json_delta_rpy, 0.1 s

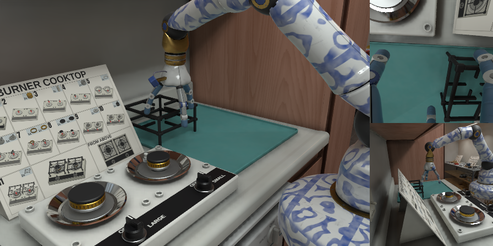R 606 10 134, 6 0 -100, 88 -46 5, 142, tips 0 -82 147, 71 41 146, -71 41 146. Base. Camera -45 715 472, 61 -71 -36, -76 -65 -2

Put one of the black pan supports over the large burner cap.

{"arm": {"position": {"x": 19.3, "y": -13.6, "z": 3.6}, "rotation": {"roll": -0.4, "pitch": -0.3, "yaw": 5.6}}}
